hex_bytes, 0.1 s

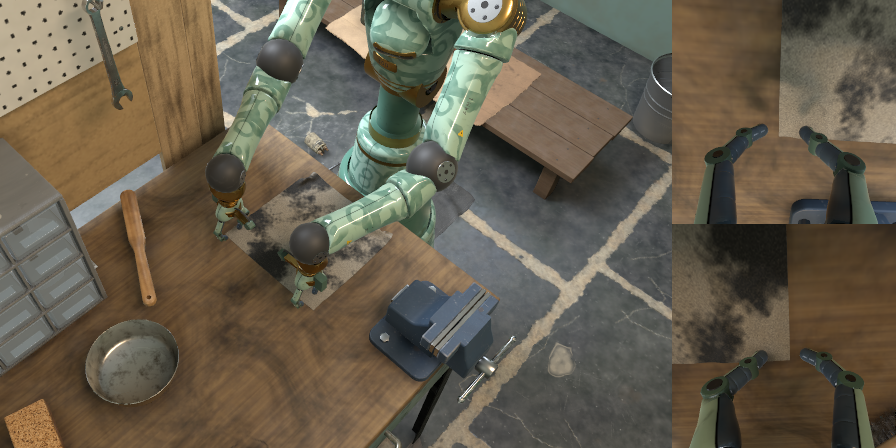R -138 1059 736, 0 100 0, -68 0 -73, 25, tips 0 -18 96, 0 18 96. L 10 1060 598, 0 100 0, 68 0 73, 24, tips 0 18 96, 0 -18 97. Camera 1904, 5 81 58, 100 -6 0

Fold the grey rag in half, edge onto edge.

800808832800800800B228008008008008008008017FF82C800800800B40800800800800800800
